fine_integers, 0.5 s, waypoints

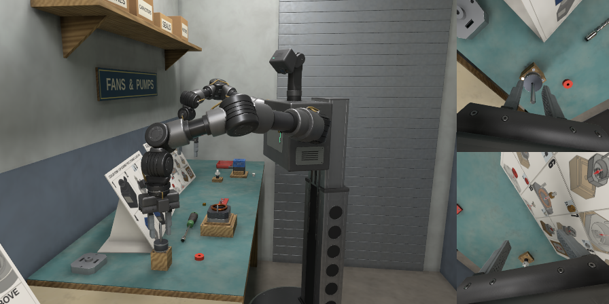R 484 -391 986, 0 0 -100, 78 -62 1, 94. L 627 445 911, 0 0 -100, -95 -31 0, 38. Base. Camera 612 1471 1344, -18 -97 -19, -98 18 0
48353,-39119,98643,28247,13636,46,9382,62711,44500,91073,25430,-18366,-9,3795,0,0,0

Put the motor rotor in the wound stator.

48354,-39097,98665,28243,13635,42,9382,62713,44471,90988,25424,-18372,-9,0,1,0,-3
